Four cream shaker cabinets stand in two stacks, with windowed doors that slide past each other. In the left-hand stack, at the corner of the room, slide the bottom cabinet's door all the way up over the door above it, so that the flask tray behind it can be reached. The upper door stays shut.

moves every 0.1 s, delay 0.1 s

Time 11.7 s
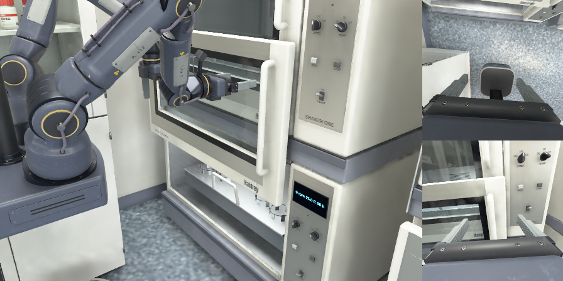C522 R526559515581500559559500419110e486498433 L455584539500600500559500419110e391480536

hold
hold
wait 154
done
